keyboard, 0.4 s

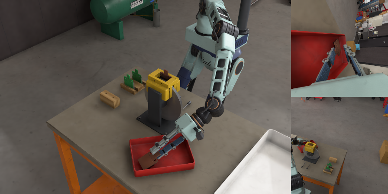R 28 978 863, -79 50 -35, -46 -86 -21, 34. Camera 1839, -1 63 78, 100 2 0

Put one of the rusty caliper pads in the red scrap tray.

> d21 r39 w9 x1
